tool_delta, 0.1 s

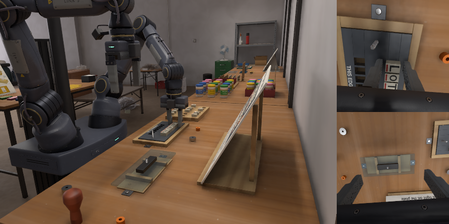R -124 106 708, 0 100 0, 37 0 93, 110. L 16 331 1033, 0 100 0, 92 0 -38, 36. Base. Camera 361, -1 26 97, 100 4 0

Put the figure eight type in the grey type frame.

R500500500500500500500 L501501486 B500500500
